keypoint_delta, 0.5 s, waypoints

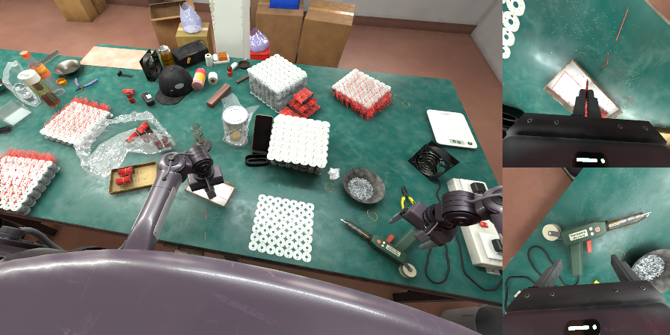R 490 709 200, 0 100 0, -65 0 76, 93. L -153 756 369, 0 100 1, -95 0 -31, 4. Base. Head 12 58. Camera 1567, 0 85 53, 100 0 0

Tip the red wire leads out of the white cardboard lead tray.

R500500501 L454504464500500488499501508 B500500500 E500500
